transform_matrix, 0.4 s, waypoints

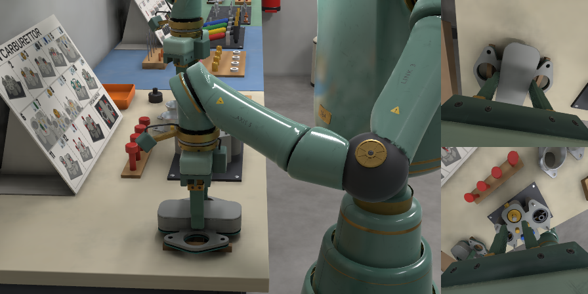R 404 -118 152, -1 0 -100, -62 -78 0, 30. L 439 175 41, 0 0 -100, -28 -96 0, 60. Base. Camera 590 1008 529, -20 -89 -40, -98 22 -1
right matrix: 0.784 -0.621 -0.005 0.404 -0.621 -0.784 0.000 -0.118 -0.004 0.004 -1.000 0.152; gripper: 0.030
left matrix: 0.959 -0.283 0.000 0.439 -0.283 -0.959 -0.001 0.175 0.000 0.001 -1.000 0.041; gripper: 0.060
base: 0.000 0.000 0.000

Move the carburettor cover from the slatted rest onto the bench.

right matrix: 0.751 -0.661 -0.003 0.403 -0.661 -0.751 0.002 -0.130 -0.004 0.000 -1.000 0.152; gripper: 0.034
left matrix: 0.959 -0.283 -0.005 0.439 -0.283 -0.959 0.000 0.176 -0.005 0.001 -1.000 0.049; gripper: 0.054
